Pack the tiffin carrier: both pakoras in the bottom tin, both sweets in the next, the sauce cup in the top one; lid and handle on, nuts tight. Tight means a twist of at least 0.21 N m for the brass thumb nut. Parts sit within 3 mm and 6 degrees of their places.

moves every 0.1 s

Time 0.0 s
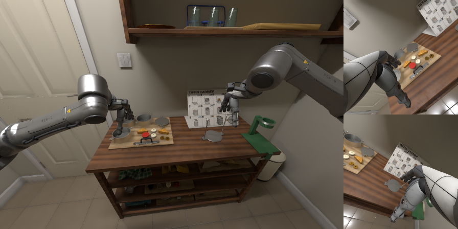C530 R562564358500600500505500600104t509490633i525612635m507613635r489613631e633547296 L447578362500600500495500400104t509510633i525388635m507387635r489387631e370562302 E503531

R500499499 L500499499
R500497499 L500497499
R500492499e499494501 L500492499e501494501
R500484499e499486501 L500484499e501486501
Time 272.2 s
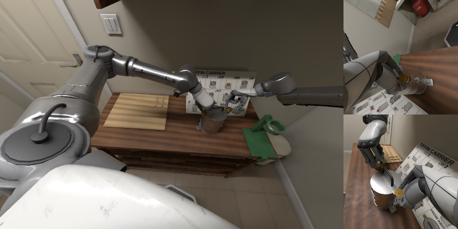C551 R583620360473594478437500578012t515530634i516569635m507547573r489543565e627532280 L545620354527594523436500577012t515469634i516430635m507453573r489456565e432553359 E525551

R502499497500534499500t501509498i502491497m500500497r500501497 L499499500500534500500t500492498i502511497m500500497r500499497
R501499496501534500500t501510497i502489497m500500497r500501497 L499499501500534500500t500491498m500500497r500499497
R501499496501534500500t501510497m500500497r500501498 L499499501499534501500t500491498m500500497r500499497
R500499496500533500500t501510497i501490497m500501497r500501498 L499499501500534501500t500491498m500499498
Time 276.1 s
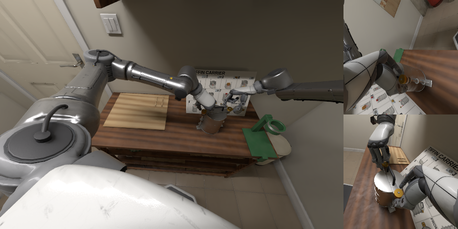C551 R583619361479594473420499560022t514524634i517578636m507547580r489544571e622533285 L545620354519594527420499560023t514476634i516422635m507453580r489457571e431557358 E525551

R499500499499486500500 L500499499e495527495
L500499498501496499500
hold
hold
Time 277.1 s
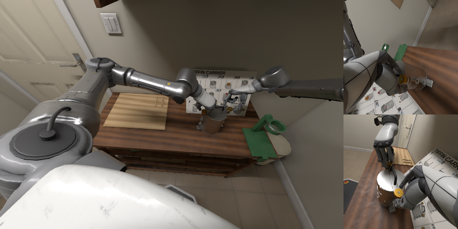C551 R583619360483594470413500549022t514524634i517578636m507547580r489544571e619536288 L546619354517594530413500548023t514476634i516422635m507453580r489457571e429563357 E525551

R500499498
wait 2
Rt500502500i499499500 Lt500499500
Rt501505500i500495500 L499499499500501500500t501495500i500504500
Rt501506500i500494500 Lt501494500i500507500
Rt501506500i500493500 L499500499500501500500t501495500i500505500
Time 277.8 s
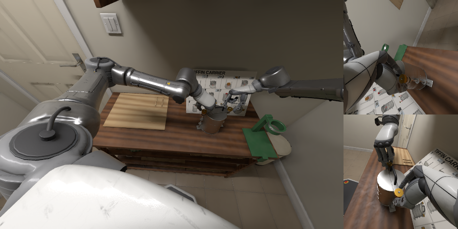C551 R583619360483594470413500549016t515528634i516574636m507547580r489544571e620536288 L546619354517594530413500549017t515472634i516425635m507453580r489457571e429563357 E525551

Rt501505500i500494500 L500500499t501496500i500505500
Rt500504499i500495499 L500500499500501500500t500499500i500501500
R500499498500501500500t500508498i501492498m500500497r500500497 L500499499t501495499i501505499m500500499r500500499
R500499498500502500500t500507498i501493498 L500499499500501500500t501491498i502508498m500500496r500500497
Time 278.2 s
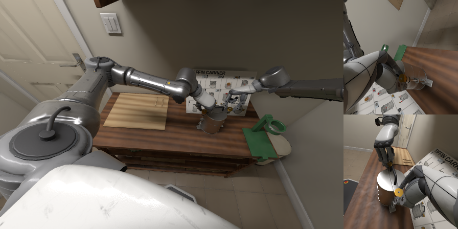C551 R583619360483594470413500549013t515530635i516570636m507547580r489544571e620536288 L545619354518594530414500550014t515471635i516428635m507453580r489457571e429563357 E525551

R500499498501503500500t501510498i501491498m500500496r500500497 L500499499500503500500t501489497i502510497
R500499498501507500500t501510498i502490498m500500497r500500497 L500499499500507500500t501488497i501510497m500500496r500500497
R500499497500513500500t501510498m500500497r500500497 L499499499500513500500t501488497m500500497r500500497
R501499497500522500500t501510498m500500497r500500497 L498499500500522501500t501488497m500500497r500500497
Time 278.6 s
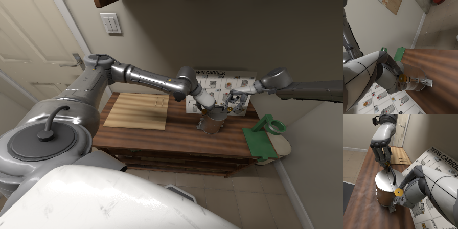C551 R583619360480594472419500559012t515530634i517570636m507547575r489544566e623534285 L545620354521594528419500559011t515469634i517431635m507453575r489457567e429559357 E525551

R501499497500529500500t501510497i501491497m500500497r500501497 L498499501500529501500t501489497m500500497r500500497
R501499496500533500500t501509498i500492498m500500497r500501497 L499499500500532500500t501490498m500500497r500499497
R501499496500534500500t501508498i500494498m500500497 L499499500500534500500t500490498m500500497r500499497
R501499496500534500500t501509498i501492498m500501498r500501499 L499499501500534501500t500490498m500500497r500499497
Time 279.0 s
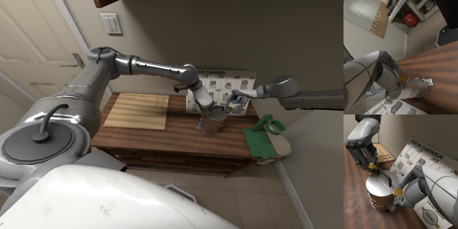C551 R583619360471594482447500585012t515530634i517570636m507547572r489545563e630527275 L545620355530594519447500585011t515469634i517430635m507453572r489456563e435555359 E525551

R500499496501534500500t501510498i501491498m500501498r500501499 L499499501499534501500t501489497m500500497r500499498
R500499496501534499500t501511497i501490497 L500499501499534501500t501490497m500499498
R500499496500534499500t501511497m500501498r500501499 L500499501500534501500t500490497r500498499
R499499497500534500500t501510497r500501499 L500499501500534501500t500490497m500499499e541502500
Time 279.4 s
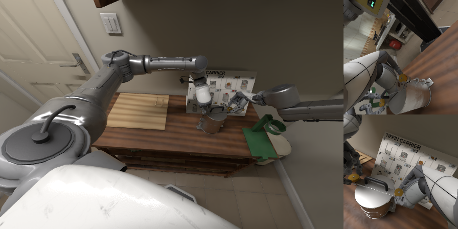C551 R583619359465594500500500600012t515531634i516569636m507548569r489546561e633522270 L545620355535594500500500600012t515468634i517430635m507452568r489454561e448559360 E525551

R499499497500534500500t501511497 L500499501500534501500t500490498
R499499497500534499500t501513497i502489497e497504506 L501499501501534501500t500490498
R498499497500533499500t501513497e500515506 L501499501501534501500t500490498
R498499496500533499500t501514497e498520510 L501499500501534501500t500490497
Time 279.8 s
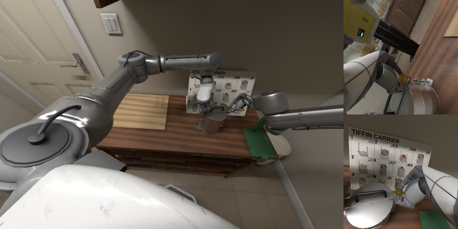C551 R584620359469594516547501588012t515531634i517569635m507549568r489547561e633523270 L545620355531593483548500588012t515468634i517430635m507452568r489453560e464559359 E525551

R497499496500531499500t501513497e493518515 L501499500501531501500t500490497
R498499497500520499500t501513497e492510513 L500499500501520501500t500490497
R498499498500508499500t501513497i501488497 Lt500490497
Rt501510497i501490497 Lt500490498i501511498
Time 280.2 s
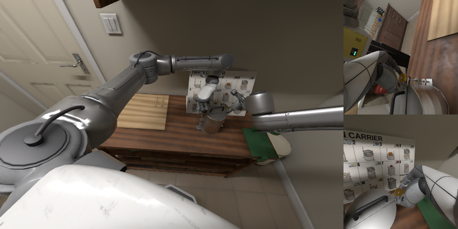C551 R583620359475594525571500570012t515532634i517570636m507549568r489547561e631527274 L545620355525594474572500570012t515468634i517430635m507452568r489453560e473559357 E525551

Rt500506498i500493498 Lt500490498
Rt500504499i501494499m500499502r500499502 Lt500490497
Rt500505499m500499503 Lt500490497i502511497
Rt500505499r500499503 Lt500490497
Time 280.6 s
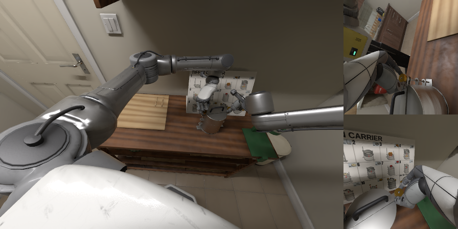C551 R583620359476594525571500570012t515531634i517570636m507548570r489546562e631527274 L545620355524594475572500570012t515468634i516430635m507452568r489453560e473559358 E525551

Rt500506499m500500502 Lt500490498
Lt500490498
Lt500490497
R499499500t500505499m499500501 Lt500490497
Rt500504499m499499502r500499501 Lt500490497
R499499500t500505499 Lt500490497
Rt500505499m500500501 Lt500490498
Lt500490498
Lt500490498
Rt500503499i500497499 Lt500495499i501505499
Rt500501500i500499500 Lt500500499i500500501
Rt500499500i500501500 Lt500501500i500499500
Ri500501500
